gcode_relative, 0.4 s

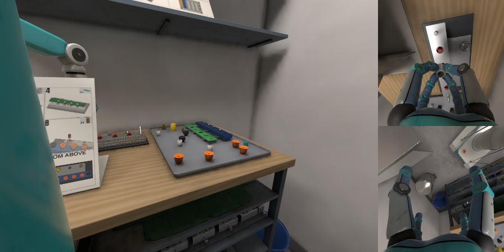R 448 -181 1047, 0 0 -100, 0 100 0, 126, tips 0 -73 123, 72 0 123, 0 72 123, -72 0 123. L 176 719 1007, 1 0 -100, -32 95 0, 15, tips 0 14 123, 15 0 122, 0 -15 123, -15 0 123. Base. Head 50 15. Camera 136 71 1118, 62 74 -26, 77 -64 0

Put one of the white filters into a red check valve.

T2 G91 G1 X-16.9 Y5.2 Z-32.2 A-0.1 B0.0 C-4.8 S0.6
